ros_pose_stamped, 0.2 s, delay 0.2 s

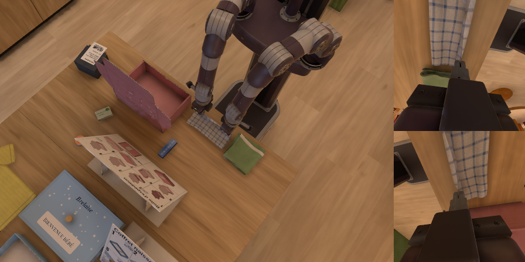R 448 -70 46, 0 0 -100, 100 0 0, 2. L 445 87 46, 0 0 -100, -100 0 0, 2. Base. Camera 968 264 1355, -31 -20 -93, -63 78 4
right_pose: {position: {x: 0.4476, y: -0.0701, z: 0.0460}, orientation: {x: -0.707, y: -0.708, z: -0.001, w: 0.000}}
right_gripper: {position: 0.0018}
left_pose: {position: {x: 0.4453, y: 0.0874, z: 0.0460}, orientation: {x: 0.708, y: -0.706, z: 0.001, w: 0.001}}
left_gripper: {position: 0.0017}
base: {forward: 0.0000, left: 0.0000, turn_left: 0.000}

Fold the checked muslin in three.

right_pose: {position: {x: 0.4511, y: -0.0698, z: 0.0391}, orientation: {x: -0.707, y: -0.708, z: -0.001, w: 0.000}}
right_gripper: {position: 0.0004}
left_pose: {position: {x: 0.4487, y: 0.0876, z: 0.0384}, orientation: {x: 0.708, y: -0.706, z: 0.001, w: 0.001}}
left_gripper: {position: 0.0000}
base: {forward: 0.0000, left: -0.0001, turn_left: 0.000}
